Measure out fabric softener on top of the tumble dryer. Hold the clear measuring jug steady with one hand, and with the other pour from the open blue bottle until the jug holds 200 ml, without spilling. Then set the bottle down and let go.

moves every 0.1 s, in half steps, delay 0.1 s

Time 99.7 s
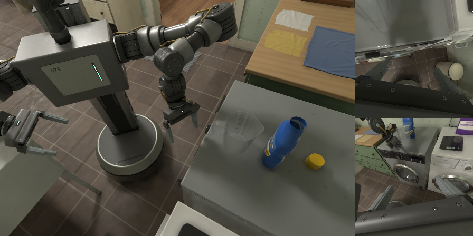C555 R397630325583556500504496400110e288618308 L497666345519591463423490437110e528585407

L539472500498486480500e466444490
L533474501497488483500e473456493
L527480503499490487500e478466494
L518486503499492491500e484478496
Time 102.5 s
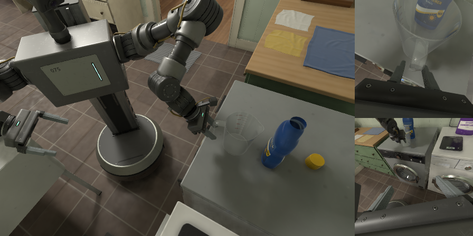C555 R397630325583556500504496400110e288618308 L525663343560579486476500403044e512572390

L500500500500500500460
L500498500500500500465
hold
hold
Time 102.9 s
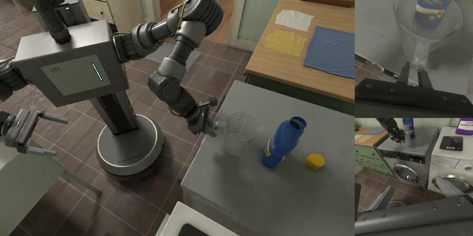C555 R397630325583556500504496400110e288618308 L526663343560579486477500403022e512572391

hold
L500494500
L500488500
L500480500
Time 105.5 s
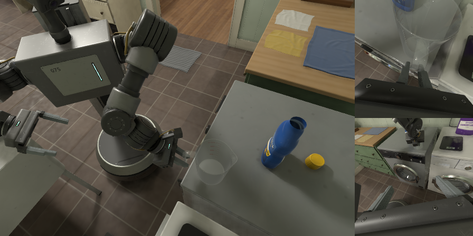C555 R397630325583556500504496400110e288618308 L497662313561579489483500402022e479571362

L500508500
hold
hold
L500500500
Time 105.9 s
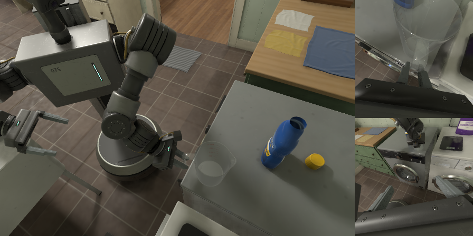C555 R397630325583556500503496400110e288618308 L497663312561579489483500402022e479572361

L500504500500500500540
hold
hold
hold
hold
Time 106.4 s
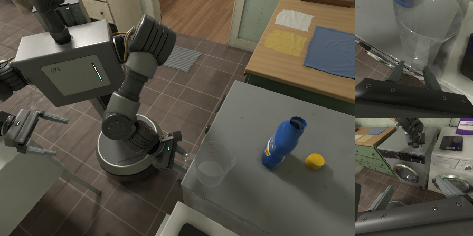C555 R397630325583556500504496400110e288618308 L497664312561579489483500402062e479572361

hold
R500500500500500500460 L498498501500500500514
R504500500 L494492501
R511502498 L488482503500500500517
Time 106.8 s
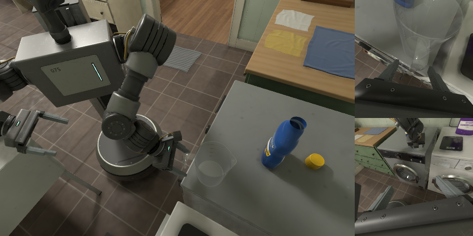C555 R398630325583556500504496400100e288618308 L497663313561579489483500402076e479572361

R520504498500502500500 L478466506
R528508497 L472452507497504499520
R539510495501502502500 L478450506494514497500
R548512495501502502500 L488458503490526494500
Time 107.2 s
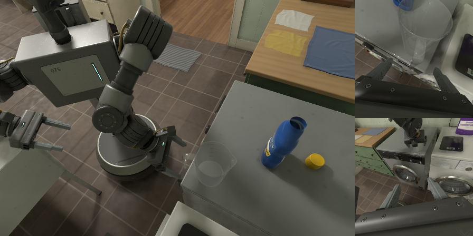C555 R403632324582557500503496400070e294618306 L492655313561578485479498402110e477566364

R554510493 L501464502486534492500
R556512492500504500500 L511464503486536492500
R555512491500504500500 L519462505486536492500e543468556
R553512492501504502500 L525462506486536492500
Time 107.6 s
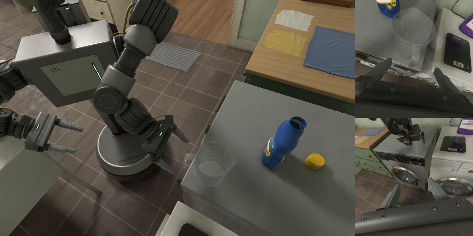C555 R413634323582557499501496400070e305619303 L493648314559572464457491410110e483560374

R553512492 L535462512485536490500
R556512492500504500500 L543464514484536493500
R556512492500504500500 L554464517484536493500e616522594
R554510493 L562466519486536492500e635548606
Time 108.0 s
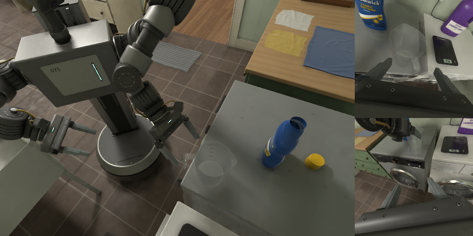C555 R424636321582558497499497400070e316619302 L501641316552564444436486425110e499559389

R554510493501502502500 L572468523486534492500e651582622
R554512493501502502500 L577468524486534492500e650616636
R555512491500504500500 L584470527486534492500e640646650
R553512492500504500500 L587474530486534492500e613662652
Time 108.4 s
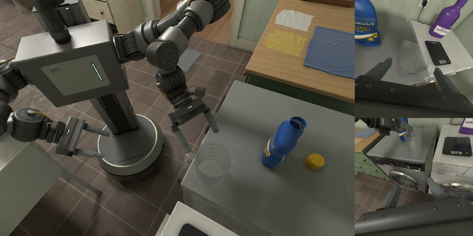C555 R435639320581559496497498400070e326620302 L515635321540556427419484444110e527580415

R554510493 L591476532484532493500e581664649
R554510493500502500500 L592480534486530492500
R553512492500504500500 L594482533486530492500
R552512490 L594484533486532492500
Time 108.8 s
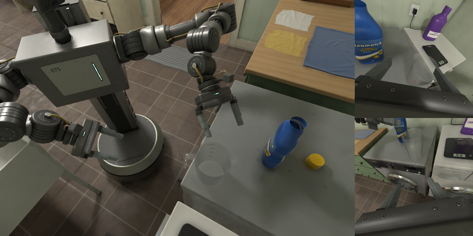C555 R446641318581559495495498400070e336621303 L533631328526548416409484463110e538609442

R550512491501504502500 L595488535487532494500
R553512492 L596492536487532494500
R554512493 L595498535486530492500
R553512492500504500500 L595502535486530492500
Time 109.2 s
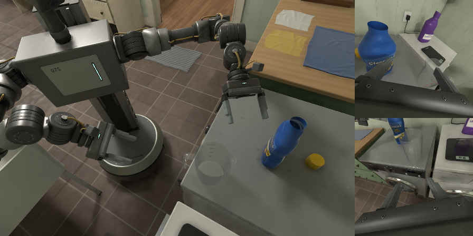C555 R456643317580560494494498400070e345621305 L552629335509539408402486484110e537625455

R553512492 L594508533486530492500
R553512492500504500500 L591512532486532492500
R553512492502504499500 L585522529486532492500
R553514492503504501500 L580530525486532492500
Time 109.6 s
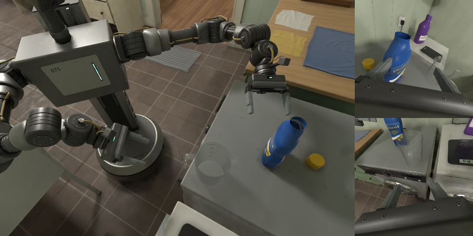C555 R467646316580560492491499400070e354622308 L570632341491530405401491507110e537626456

R552514490501504502500 L571540518486532492500
R550512491 L561546513487532494500
R540512493500504500500 L543546505490526494500
R529510494 L522542498492518495500
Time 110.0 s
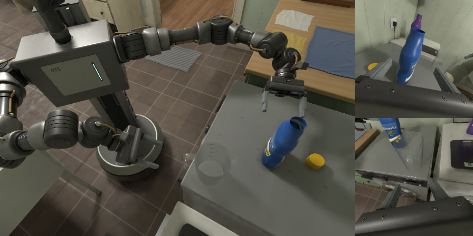C555 R477649314579561491489499401070e363621312 L582640344472523407404497528110e539620445

R521508497500504500500 L510536494492514495500
R521506497 L508538493494512497500
R524508497501502502500 L505546488496508498500
R523510496501502502500 L502552485
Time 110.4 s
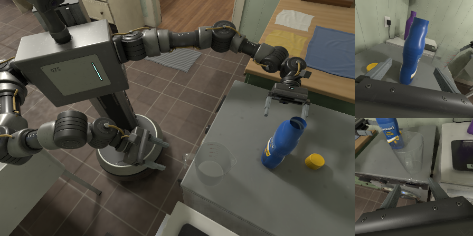C555 R481650313578561490487500401070e367621314 L584648343465521409407500536110e540625436

R518508499 L498540485
R509504499 L497524490
L495508496
R500500500
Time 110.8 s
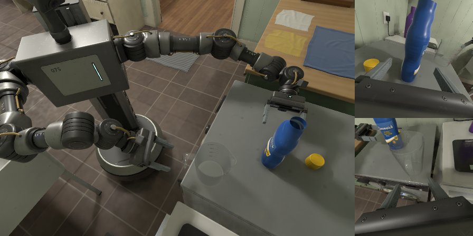C555 R484652313578562490487500401070e370621316 L584654341465521409407501536110e540629433

hold
L500500500
hold
hold
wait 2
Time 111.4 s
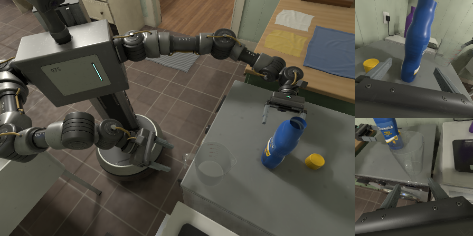C555 R484652313578562490487500401070e370621316 L584654341465521409407501536110e540629433

hold
L500498500
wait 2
R504504500500502500500 L496500489500504500500
R513510499500502500494 L493502476501506502500
R530522499502502499500 L483506456501512502500
R539530495502504499485 L478510443500516500486
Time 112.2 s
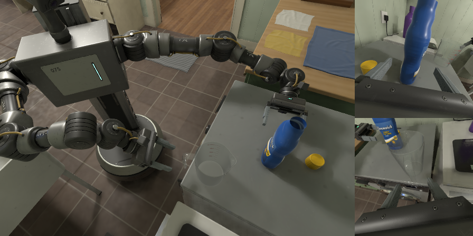C555 R487653313578562489486500401064e372622317 L583655337461521410408500540110e540631427

R544534495 L471510436500514500500
R541530494499502498494 L471512438500508500478
R535524496 L472508449500504500500
R526520496 L478508459500502500495
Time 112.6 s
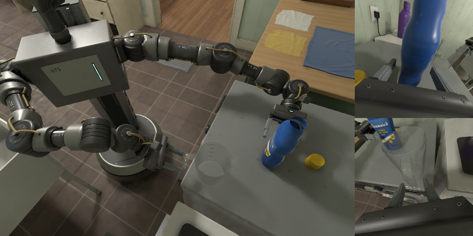C555 R495660312578561488485500401047e379625322 L578657325455521413411500546088e538634414

R519514496 L484506472
R511510498 L490504483
R504504500
R501500502500500500503 L498498497
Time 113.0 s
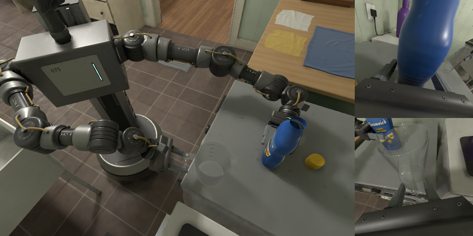C555 R498662312578561488484500401047e382625324 L576658321454521414412499547085e537634411

hold
R500498500500500500460 L499500498500500500460
R500500500500500500460 L498500501500500500460
R500500500500500500460 L498498501500500500460
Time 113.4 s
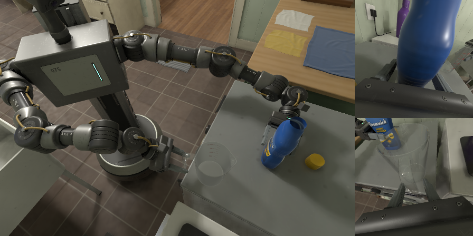C555 R498662311578561488484500401033e382625324 L576658320454521414412499547077e537634411

R498500501500500500468 L499498503500500500460
L498498501500500500460
L500498500500500500490
L500496500500500500490
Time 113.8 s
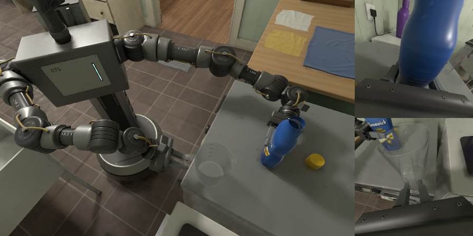C555 R498662312578561488484500401022e382625324 L576658321454521414412499547062e537634411

L500490500500498500490
L500480500
L498470501
L497464502
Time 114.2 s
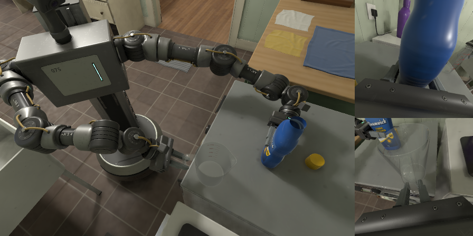C555 R498662311578561488484500401022e382625324 L576656320455521413411499546062e538632413

L497472502
L499480503
hold
L497490502
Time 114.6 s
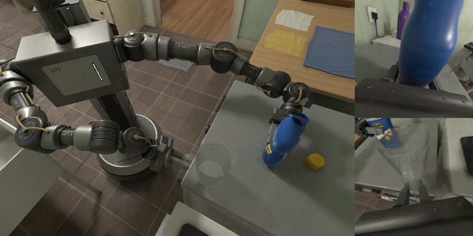C555 R498662311578561488484500401022e382625324 L576653321455521413411499546062e538631413

hold
hold
hold
hold
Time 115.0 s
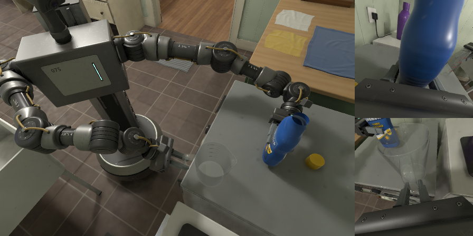C555 R498662311578561488484500401022e382625324 L576653321455521413411499546062e538631414

hold
L496490500
hold
hold
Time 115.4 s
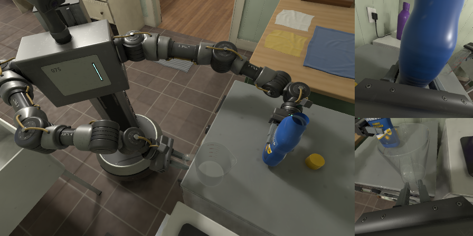C555 R498662311578561488484500401022e382625324 L576653320455521413411499546062e538630414

L497492502
hold
hold
L495486499
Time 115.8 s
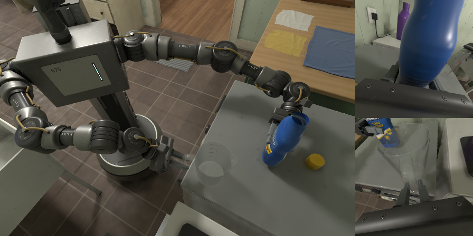C555 R498662311578561488484500401022e382625324 L576653320455521413411499546062e538630414

L491476493497498499500
L485464483497492499500
L479458473497488499500
L474460469495486491500
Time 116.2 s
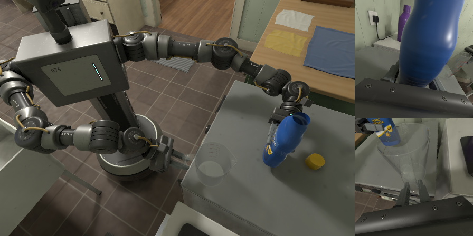C555 R498662311578561488484500401022e382625324 L574648317459521411409500542061e539626418

L472468465491486480500
L473478467488488472500
L475484470486490469500
L476488472487490466500
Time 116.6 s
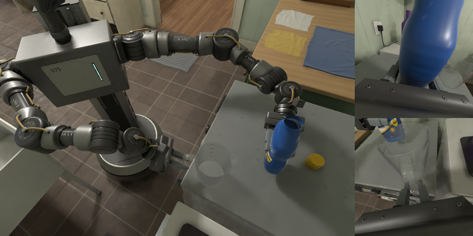C555 R498662311578561488484500401022e382625324 L569645310470521407407517534061e540621423

L478490471487490466500
L478490471487492466500
L478492471487492466500
L478492474489492465500
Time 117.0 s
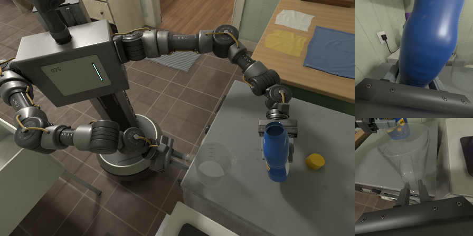C555 R498662311578561488484500401022e382625324 L566645304481519404412541526061e540619424

L478496474489494465500
L480496477489496465500
L479498476488498463500
L481498479489498465500
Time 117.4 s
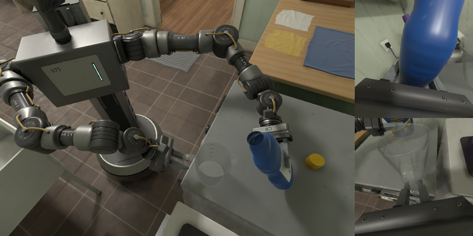C555 R498662311578561488484500401022e382625324 L563645299489516402424562519061e540619423

L482500481490500464500
L484498484490500467500
L486498488491500468500
L489496490492500475500
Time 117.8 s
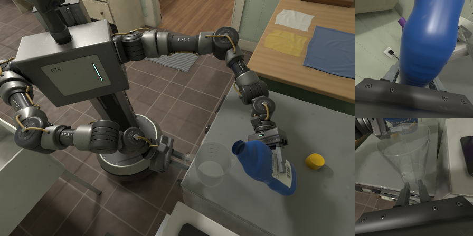C555 R498662311578561488484500401022e382625324 L560647295492512401441579515061e539620420

L491496493494500478500
L494496497496500486500
L495494499498500492500
hold
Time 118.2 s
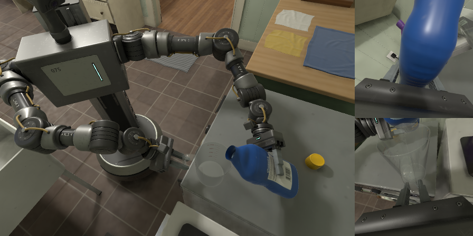C555 R498662311578561488484500401022e382625324 L559647294494511401450586513062e539620419

L497494502497500499500
hold
hold
hold
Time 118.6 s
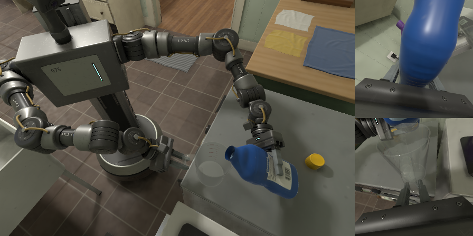C555 R498662311578561488484500401022e382625324 L559647294494510401450586512062e539620419

hold
L500486500498500492500
L502482499496500486500
L503480498495500484500
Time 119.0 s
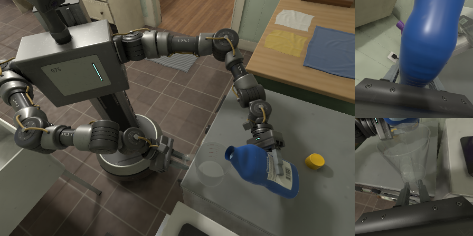C555 R498662311578561488484500401022e382625324 L560646294494510401454588511062e539620419

L504480500494500485500
L504480500494500485500
L504478500494500485500
L502480499495500484500
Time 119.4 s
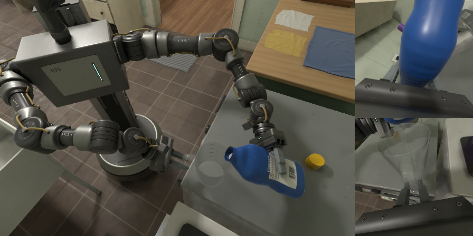C555 R498662311578561488484500401022e382625324 L561644293495507400464593509062e539620419

L502480499495500487500
L502482499496500489500
L502482499495500491500
L500484500495500491500
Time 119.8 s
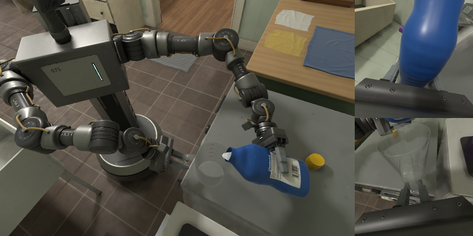C555 R498662311578561488484500401022e382625324 L562642293495505400472596506062e539619418

L500486500496500493500
L500488500497500495500
L500488500497500495500
L500488500497498495500
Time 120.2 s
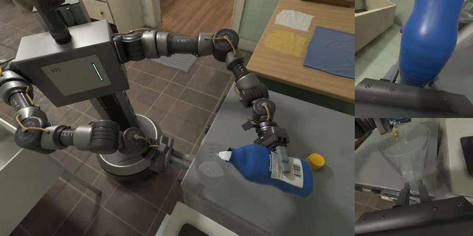C555 R498662311578561488484500401022e382625324 L563640293495503400476597504062e539620418

L500488500497498495500
hold
L498490501
L498492501499500498500
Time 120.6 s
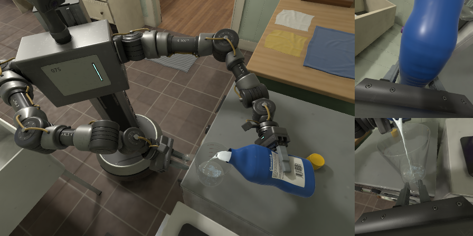C555 R498662311578561488484500401022e382625324 L563640292496503400478597503062e539619417

L498490501
hold
L497492499497500499500
L498492501
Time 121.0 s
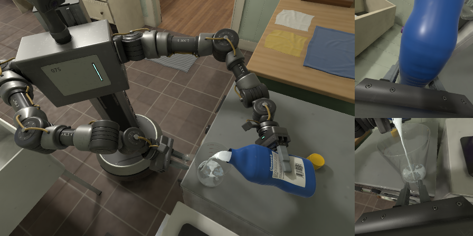C555 R498662311578561488484500401022e382625324 L563639292496502400479598503062e539619417

L498492501499500498500
hold
L497492502499500498500
L497492502
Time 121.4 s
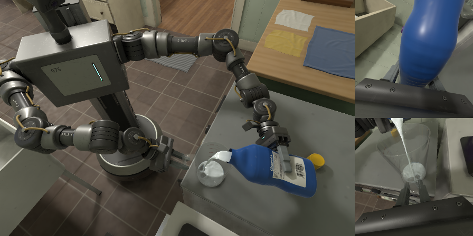C555 R498662311578561488484500401022e382625324 L563639292496502400480598503061e539619417

hold
hold
L496492500499500498500
hold
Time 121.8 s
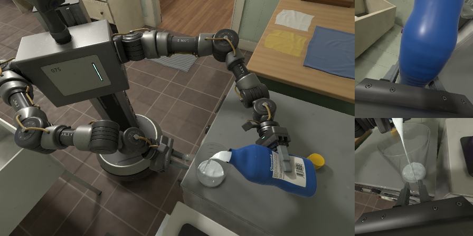C555 R498662311578561488484500401022e382625324 L563639292496502400481598503061e539619417

L496490500
hold
hold
hold
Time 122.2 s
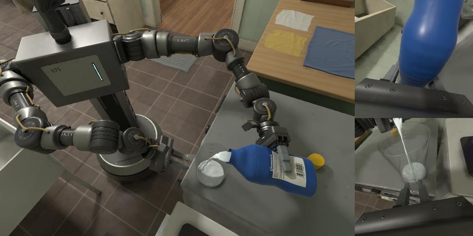C555 R498662311578561488484500401022e382625324 L563639292496502400481598503061e539619417

L498492501499500498500
hold
hold
L497492502497500499500
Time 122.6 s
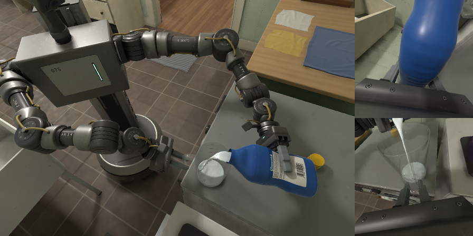C555 R498662311578561488484500401022e382625324 L563639292496502400482598503061e539619417

hold
hold
hold
hold
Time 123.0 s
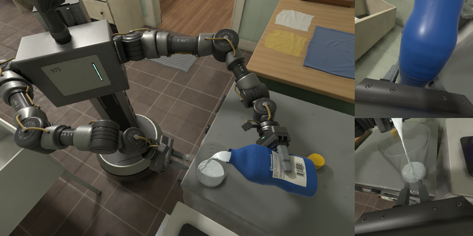C555 R498662311578561488484500401022e382625324 L563638292496501400482598502061e539619417

hold
hold
hold
hold
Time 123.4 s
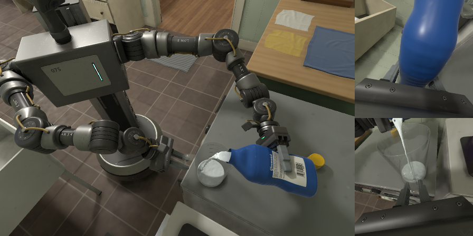C555 R498662311578561488484500401022e382625324 L563639292496501400482598502061e539619417

hold
hold
L497492502499500498500
hold
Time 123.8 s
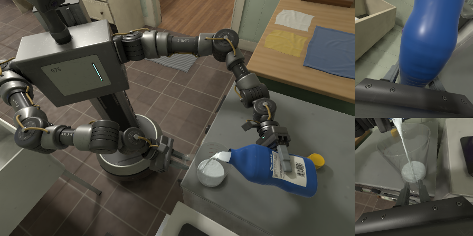C555 R498662311578561488484500401022e382625324 L563638292496501400482598502061e539619417

L498490501498500497500
hold
hold
L496492500
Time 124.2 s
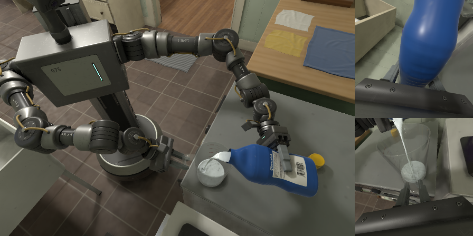C555 R498662311578561488484500401022e382625324 L563638292496501400484599502061e539619417

hold
hold
hold
hold
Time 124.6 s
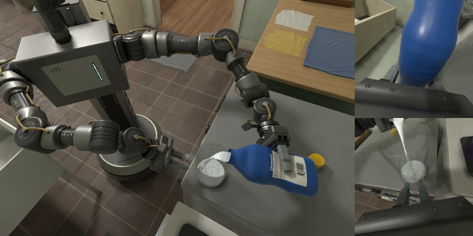C555 R498662311578561488484500401022e382625324 L563638292496501400484599502061e539619417

hold
hold
hold
hold
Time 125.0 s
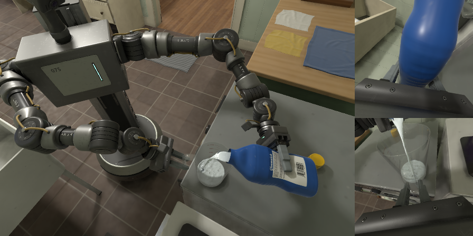C555 R498662311578561488484500401022e382625324 L563638292496501400484599502061e539619417

hold
hold
hold
hold
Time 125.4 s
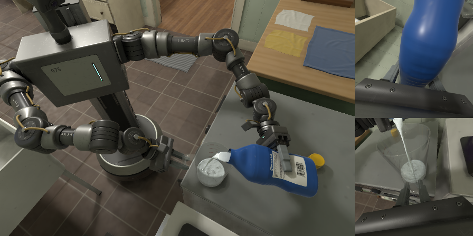C555 R498662311578561488484500401022e382625324 L563638292496501400484599502061e539619417

hold
hold
hold
hold
